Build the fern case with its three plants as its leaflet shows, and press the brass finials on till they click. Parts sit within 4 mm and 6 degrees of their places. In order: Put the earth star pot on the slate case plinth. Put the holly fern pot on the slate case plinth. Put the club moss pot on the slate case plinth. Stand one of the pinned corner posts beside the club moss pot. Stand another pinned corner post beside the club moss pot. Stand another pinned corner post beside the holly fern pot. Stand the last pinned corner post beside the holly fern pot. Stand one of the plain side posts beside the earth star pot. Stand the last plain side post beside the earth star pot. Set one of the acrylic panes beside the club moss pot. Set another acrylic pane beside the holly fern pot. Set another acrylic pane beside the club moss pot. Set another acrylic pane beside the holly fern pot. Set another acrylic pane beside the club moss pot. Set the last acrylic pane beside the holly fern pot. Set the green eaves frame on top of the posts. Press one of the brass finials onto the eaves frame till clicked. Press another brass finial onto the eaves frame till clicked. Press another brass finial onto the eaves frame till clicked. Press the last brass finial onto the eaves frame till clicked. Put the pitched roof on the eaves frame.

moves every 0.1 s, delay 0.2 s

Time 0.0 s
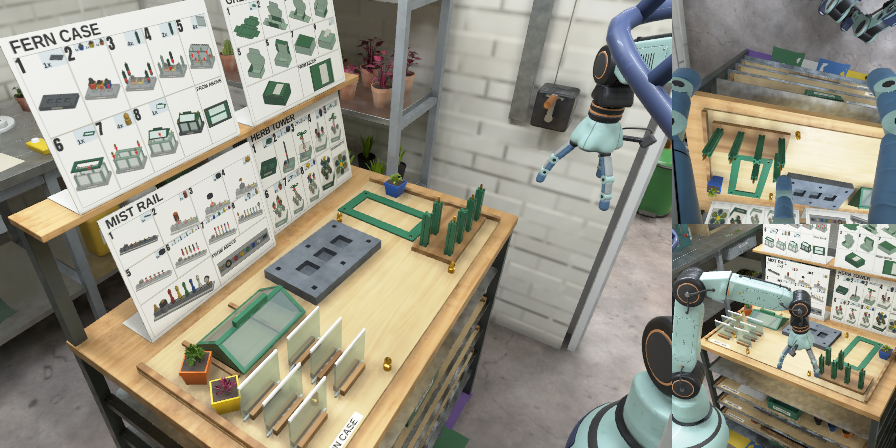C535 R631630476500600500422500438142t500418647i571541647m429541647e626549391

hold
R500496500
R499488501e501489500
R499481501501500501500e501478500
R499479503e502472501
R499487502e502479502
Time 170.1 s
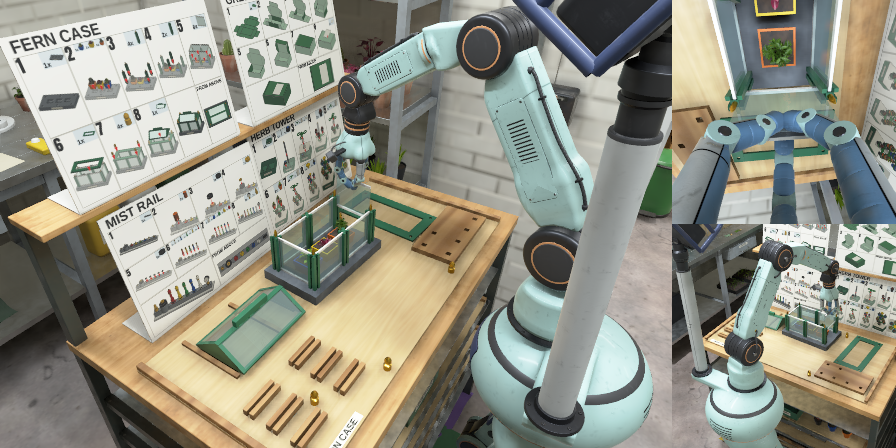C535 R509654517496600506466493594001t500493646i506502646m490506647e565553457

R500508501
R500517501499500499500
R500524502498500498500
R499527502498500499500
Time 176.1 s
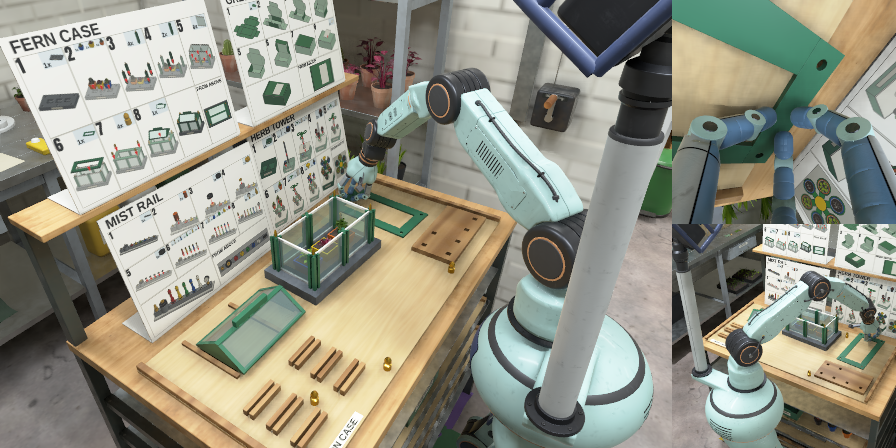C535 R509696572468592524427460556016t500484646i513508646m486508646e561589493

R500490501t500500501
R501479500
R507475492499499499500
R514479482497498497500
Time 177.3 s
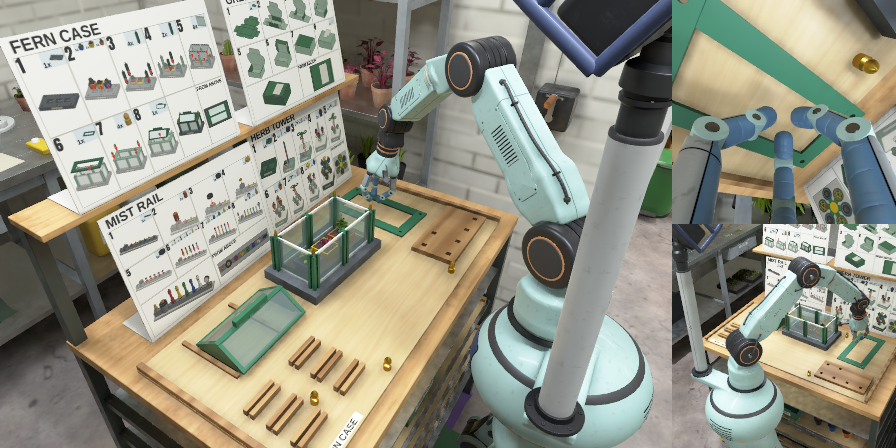C535 R531684546487599505413486548016t500484647i513508646m486508646e569567480

R526505468492494490500
R520509475494496493500
R511513486497498496500
R503515497499499498500
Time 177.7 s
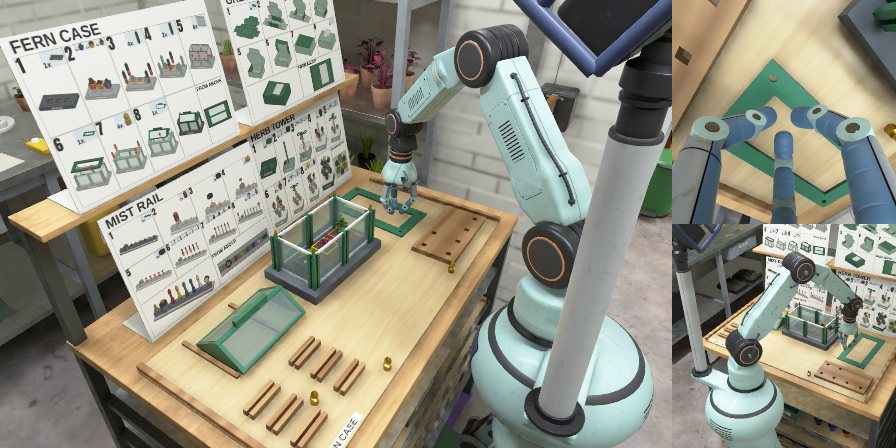C535 R542684532500600495408502540016t500484647i513508647m486508646e570564477

R501511500
hold
hold
hold
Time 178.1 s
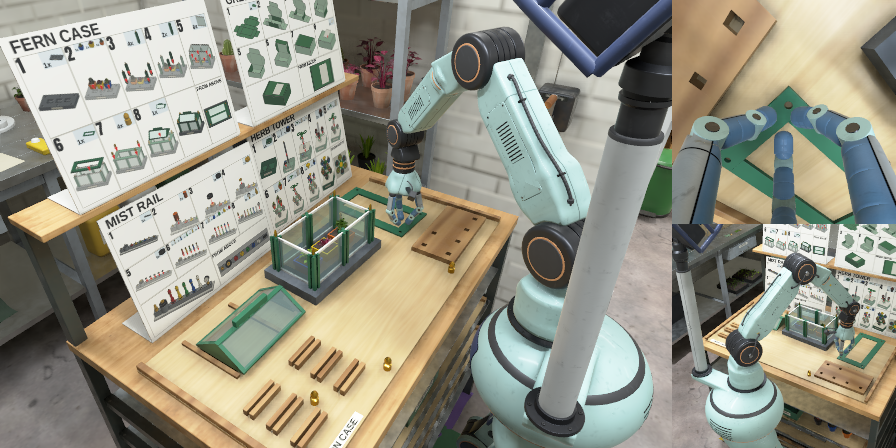C535 R545689529504600492408507538016t500484647i513508647m486508646e569565478

Ri501500500
Rt500491503i509505503m492505503
Rt500471506i526515506m474516506
Rt500453504i536521505m459524504
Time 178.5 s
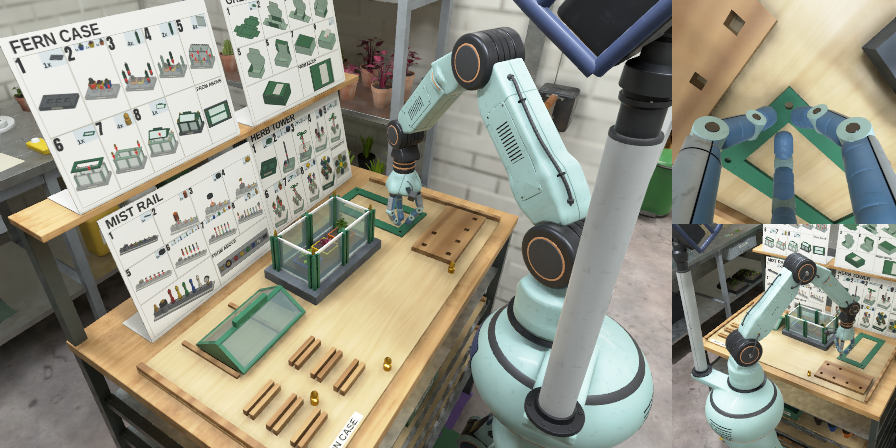C535 R545689529504600492408507538017t500484647i514508647m486508646e569565478

Rt500450497i544526498m461523500
Rt500465495i530517496m468518495
Rt500481495i521512494m480511494
Rt500493497
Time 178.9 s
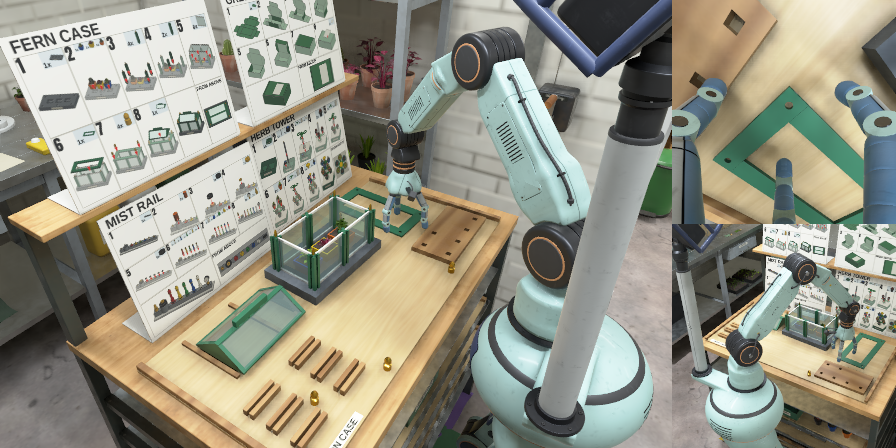C535 R545689529504600492408507538127t500426649i561535650m440535651e569565478

Rt500497498
R500499500t500504500i497498499m504498499
R499496500t500516500i491495500m510494500
R498495499t500513500i491495500m510494500
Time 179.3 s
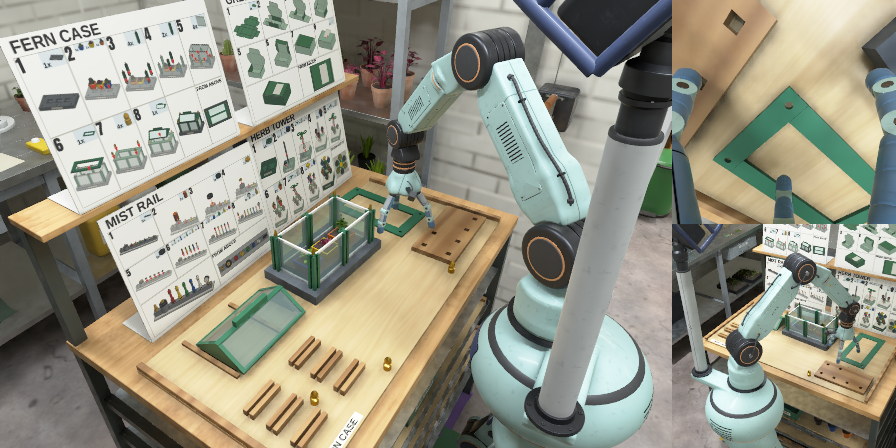C535 R545689529504600492408507538142t500419647i570540647m430540647e569565478

R497504499t500509499i491495499m510495499
R498515499t500504499i491495499m510495499
R498517500t500504500i491495500m510494500
R499512500t500505500i490494500m511493500
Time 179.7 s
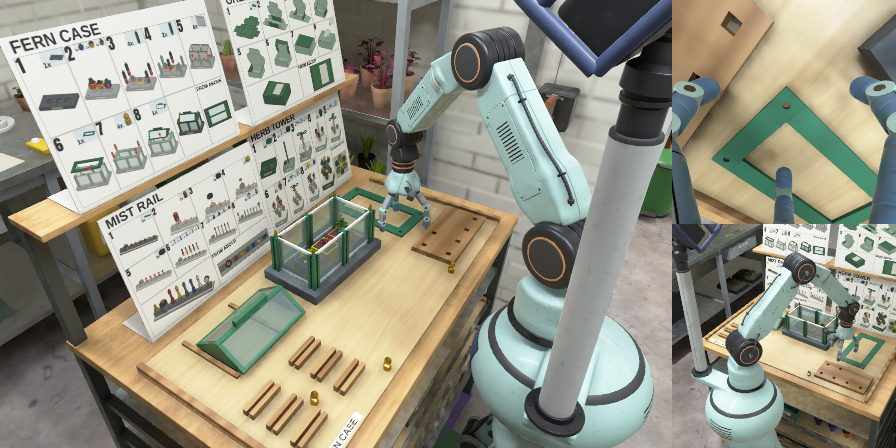C535 R544690528504600492408507538116t500434647i558533647m443533647e569565478

R500506500t500507500i490494500m511493500
Rt500508500i490494500m511494500
Rt500508500i490494498m511494495
Rt500508500i490494494m511494491
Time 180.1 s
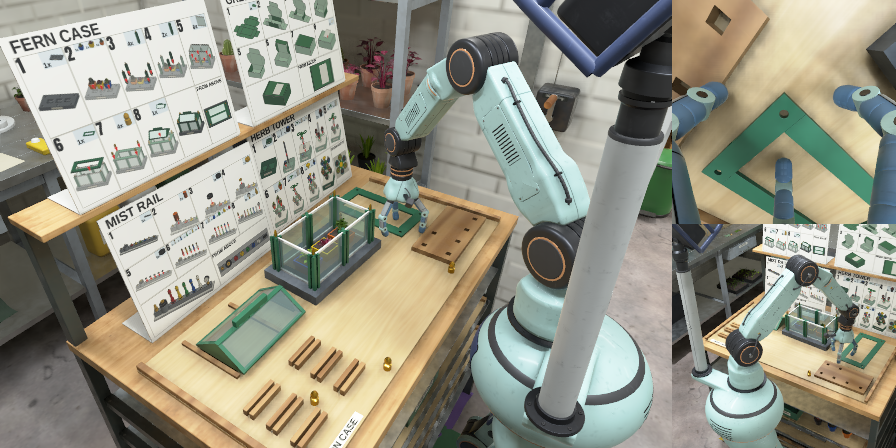C535 R544694529504600492408507538089t500443647i544525647m458524646e567568481

Rt500508500i490494491m507496493
Rt500509499i495497494m504498494
Rt500512493i496498494m503498495
Rt500512490i497498495
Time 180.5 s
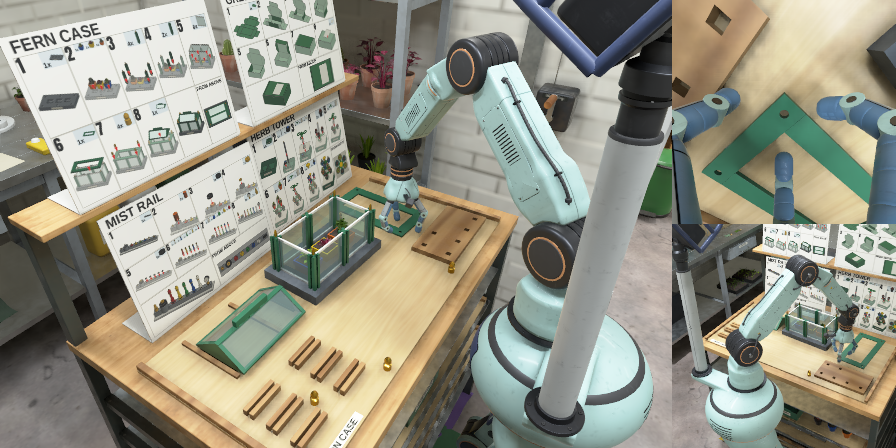C535 R544694529504600492408507538063t500453646i532518639m469518638e567568481

Rt500510492i499499500m501500500
Rt500505500i495497498m504498498
Rt500497503i499500499m500500499
Rt500500499
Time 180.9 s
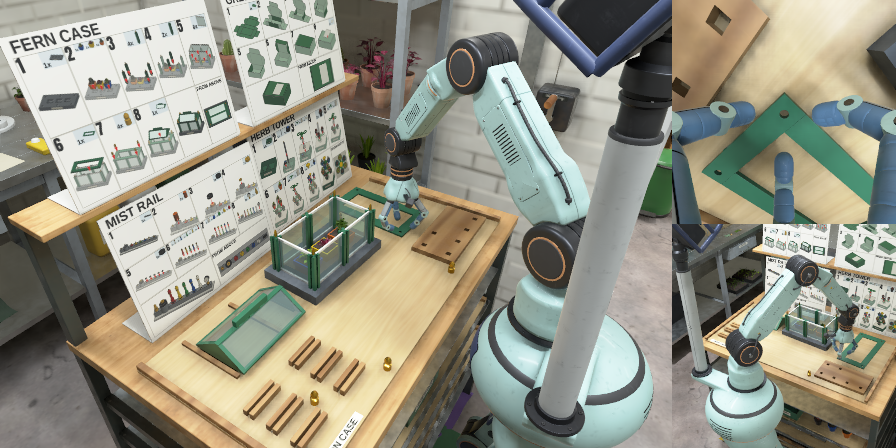C535 R544694529504600492408507538051t500466637i530517636m471517635e567568481

Rt500502496i500501500m500500499
Rt500504496i496497497m504497498
Rt500501497i501500500m499500501
Ri502501500m498501501
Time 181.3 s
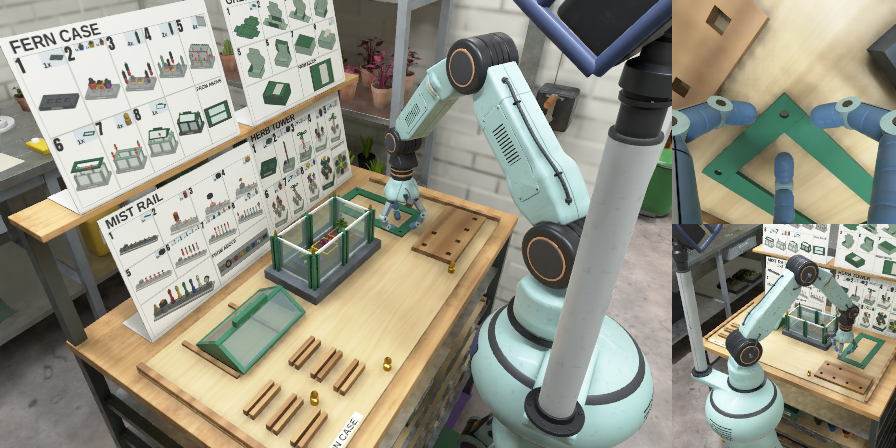C535 R544694529504600492408507538047t500467636i527516634m473515633e567568481

hold
hold
R501506499
R502512499
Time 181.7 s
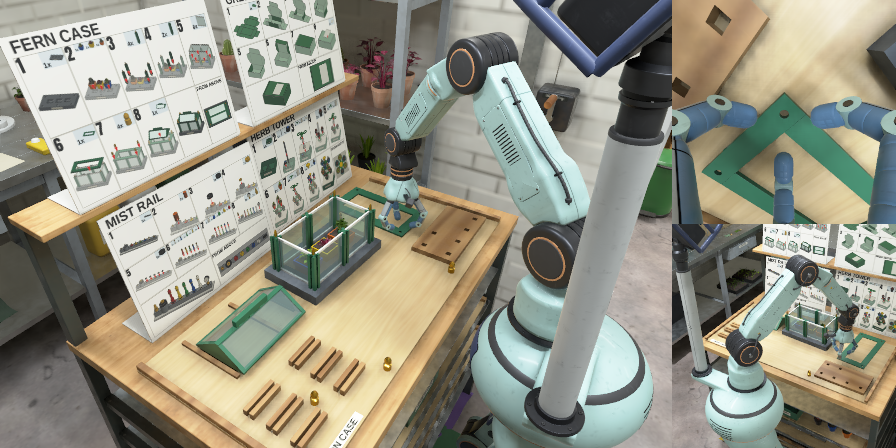C535 R544694529504600492408507538050t500467634i528516634m472516634e567568481

R502515499
R501514500
R500509500
hold
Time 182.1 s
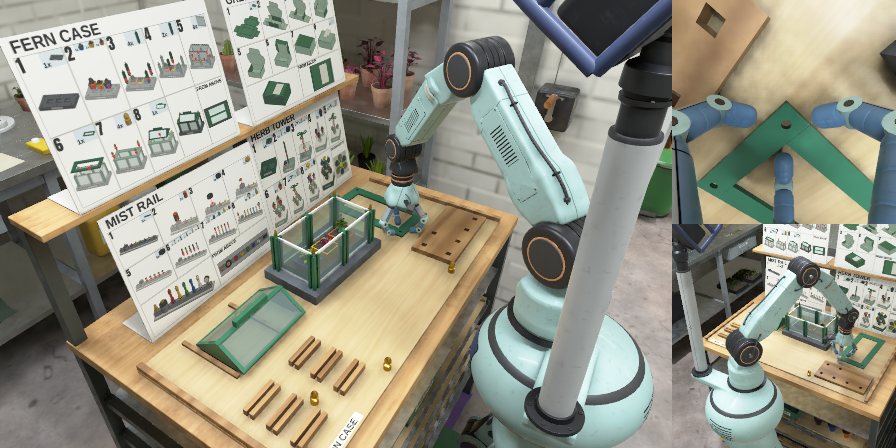C535 R545700528504600492408507538050t500467634i529517634m472516634e566571483

hold
Rt500505498i495497499m504498500
R500501500499499500500
Rm504498500
Rt500501500i495497500m499501501
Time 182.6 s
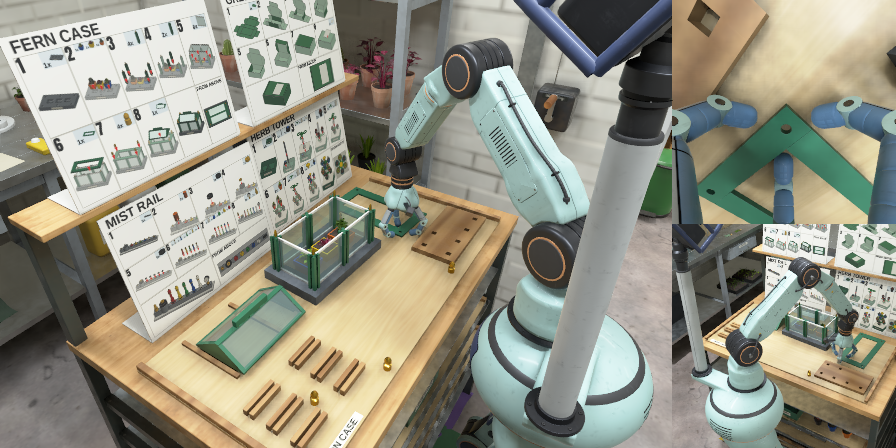C535 R545701528504600492408507538045t500470633i526515633m473515632e566572483

Rt500506501i495497500
Ri495497500
Rt500504500i501500500
Rt500499499i499499499m501500500
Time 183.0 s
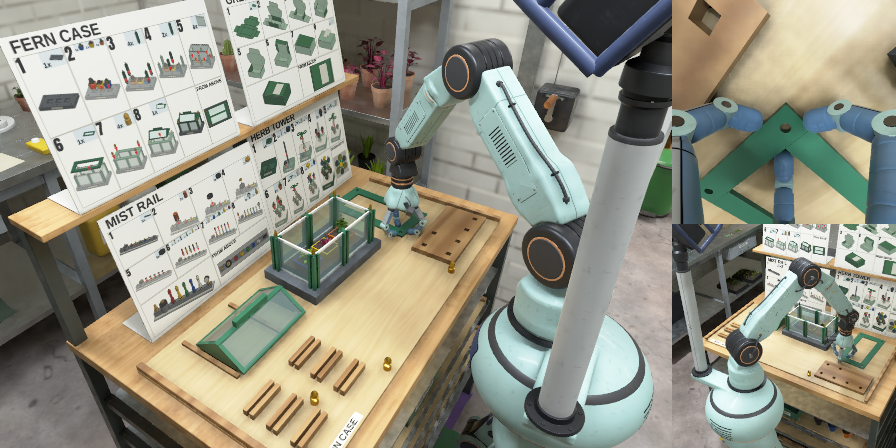C535 R545701528504600492407507537038t500473633i522513633m475514632e566572483

Rt500502498i494497497m505497498
R500501500i494497497
hold
Rt500503498i494497497m505497498
Ri493496497m506497498
Rt500504497i493496496m507496497
Ri492496496m508496497
Rt500505497i491495495m509496496
Rt500506497m509495496
Ri490495494m510495495
Rt500507496i489494494m511494495
R500500500t500508496i488494493
R501496500m512494494
R501491499t500509495i487493492m513493493
R500489499501500501500m514493493
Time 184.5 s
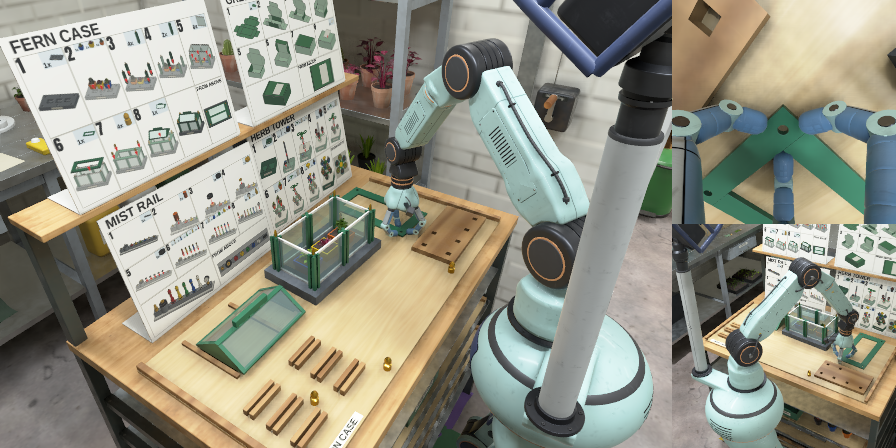C535 R545701528504600492407507537034t500476632i520511632m475514632e566571483

R500490500502500501500t500509495i486492491m515492492
R500489500504500502500t500510495m516491491
R500487499506500503500i485492490m517491489
R500485498508500504500m518490488
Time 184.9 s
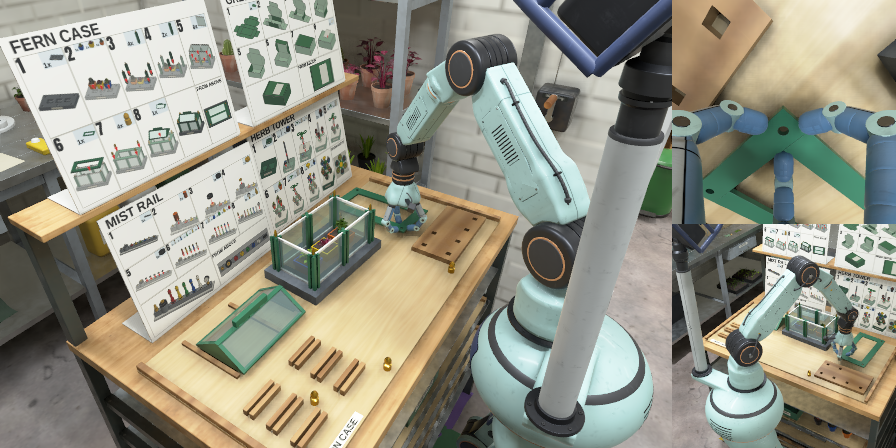C535 R545697528503600493407506537034t500477632i519511632m475514633e567569481

R499483498510500505500t500510494i484491489m519489486
R499482499510500505500t500511494m520489485
R500483499510500505500i484493489m521489485
R500485499509500505500t500509497i483493489
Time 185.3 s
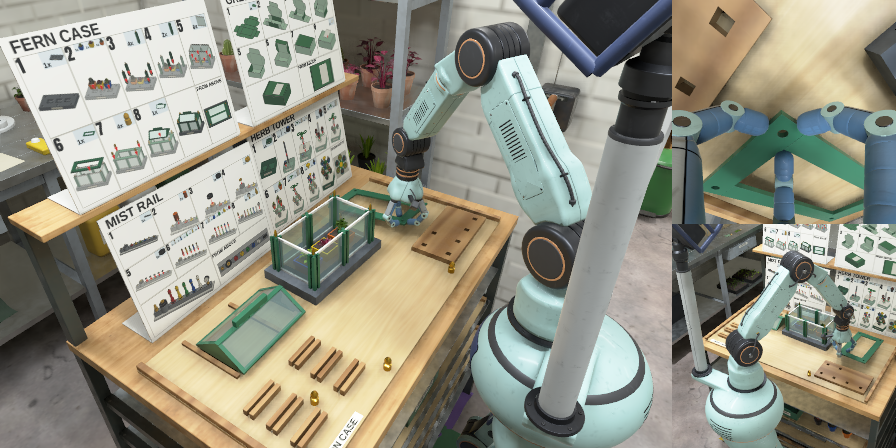C535 R545690528497600506407495537031t500479630i518509632m474514634e571560473

R501487499508500504500i482492487m522488483
R501490500507500503500
R501493500505500502500t500506500i480491485m523487481
Rt500510496i487492492m512491493
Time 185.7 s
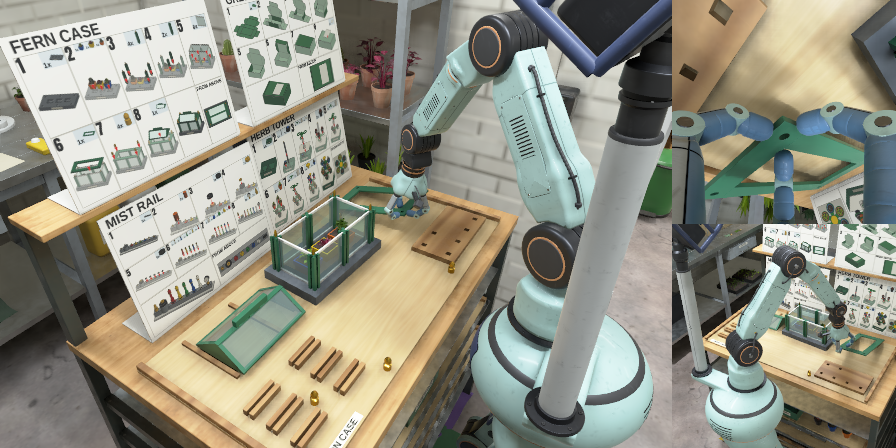C535 R545684528490598518408484536027t500481628i517509631m477515633e574554467

Rt500509496i491496498m507496500
Rt500498505i504504510m495504511
Rt500500505i503502508m497503509
Rt500501504i501501506m499501506
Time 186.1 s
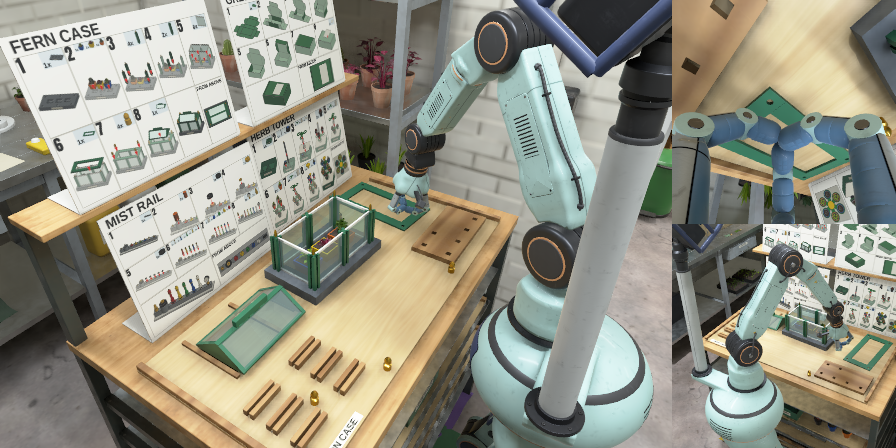C535 R545682528489597521408482535001t500489628i504502626m491504625e575554466

Rt500504501i498499502m502499502
Rt500505500i497498500m504498500
Rt500505500m504498500
R501498502499500500500t500505500m505497500
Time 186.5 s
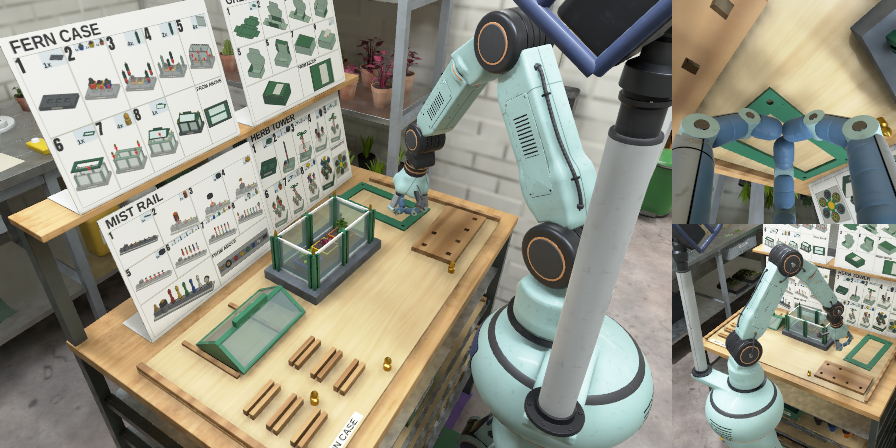C535 R545682528489597521408482535002t500491633i505503633m490506633e575554466

R502495506497501499500t500497499i504502499m499500500
R502499508493501497500t500486499i514507499m488507499
R502506509489501495500t500479501i520511500m480511500
R502511511486502493500t500480501i519510501m482511501
